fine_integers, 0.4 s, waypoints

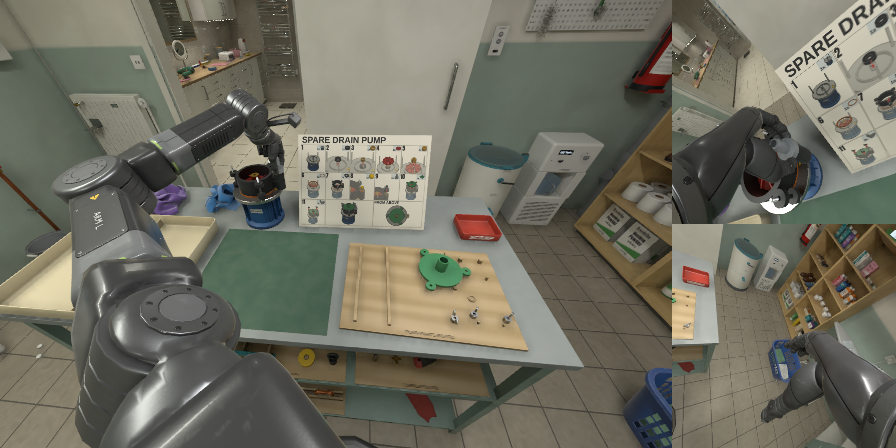R 375 -332 449, 0 0 -100, 100 0 0, 96, tips 15 -12 123, 21 106 124, 4 106 125, -13 107 122, -28 104 102. L 413 677 203, 0 0 -100, -71 -70 0, 28, tips 15 -26 124, 23 -69 125, 6 -69 125, -10 -42 56, -22 -42 51. Base. Head 45 40. Camera 62 61 565, 52 54 -66, 71 -71 -2
37541,-33202,44877,22201,22223,43,9600,1495,-1195,12309,2112,10564,12424,395,10626,12532,-1255,10668,12163,-2815,10435,10223,41299,67662,20286,-28954,12080,13,2834,1505,-2586,12393,2330,-6905,12502,638,-6936,12464,-980,-4249,5611,-2190,-4166,5090,0,0,0,7867,6985

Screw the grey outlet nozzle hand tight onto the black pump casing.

37517,-33259,44869,22208,22230,25,9600,1493,-1193,12310,2112,10562,12425,393,10624,12532,-1256,10666,12164,-2816,10434,10224,41591,68008,20234,-28956,12084,23,1444,1505,-2988,12392,2331,-6705,12502,638,-6836,12463,-990,-4271,5603,-2136,-4121,5132,0,2,0,7863,6984
